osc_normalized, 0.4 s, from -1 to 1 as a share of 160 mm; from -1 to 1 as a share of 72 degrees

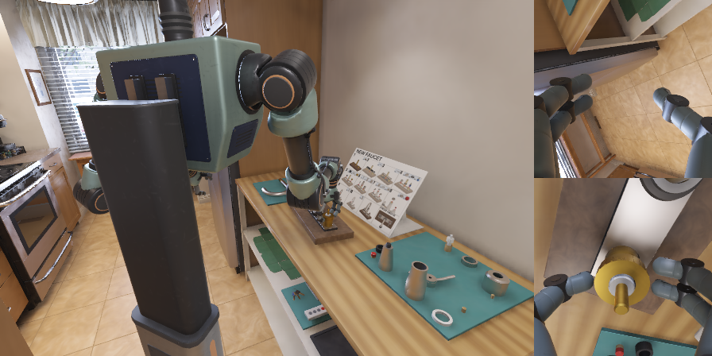R 518 -244 934, 0 0 -100, 91 -42 0, 53, tips 0 -36 133, 12 34 133, -12 34 133. L 458 328 1030, 69 13 -72, -71 -8 -70, 60, tips 0 39 145, 12 -38 147, -12 -38 146. Base. Camera -434 -426 1498, 84 40 -37, 42 -91 -5

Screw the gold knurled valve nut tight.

[-0.002, 0.000, 0.001, 0.000, 0.001, 0.474, 0.16, 0.000, 0.000, 0.000, 0.000, 0.000, 0.000, 0.000, 0.000, 0.000, 0.000, 0.000, 0.000, 0.000, 0.000, 0.000, 0.05, 0.000, 0.000, 0.000, 0.000, 0.000, 0.000, 0.000, 0.000, 0.000, 0.000, 0.000, 0.000]
